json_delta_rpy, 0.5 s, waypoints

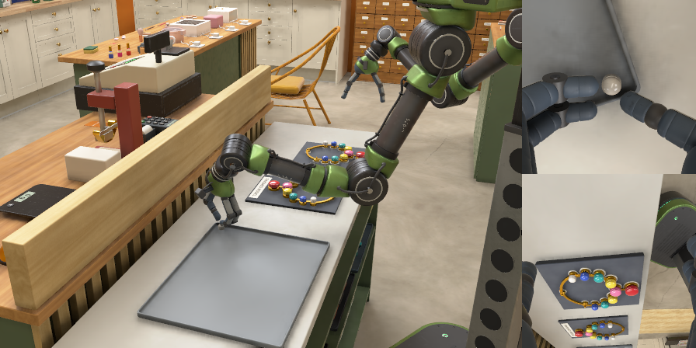R 700 -230 992, -14 22 -97, -84 -54 0, 126, tips 0 -75 146, 12 74 147, -12 74 147. L 441 609 846, -2 0 -100, 100 9 -3, 17, tips 0 17 130, 12 -17 131, -12 -16 131. Base. Camera -712 1380 1608, 72 -57 -41, -62 -79 0

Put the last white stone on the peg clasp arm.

{"right": {"position": {"x": 0.0, "y": -0.1, "z": 0.0}, "rotation": {"roll": 0.1, "pitch": 0.0, "yaw": 0.0}}, "left": {"position": {"x": 0.8, "y": -0.7, "z": -13.3}, "thumb": {"thumb_x": 0.0, "thumb_y": 0.1, "thumb_z": 0.1}, "index": {"index_x": 0.0, "index_y": 0.1, "index_z": 0.6}, "middle": {"middle_x": 0.0, "middle_y": -0.3, "middle_z": 0.1}}, "base": {"forward": 0.1, "left": -0.1, "turn_left": 0.0}}
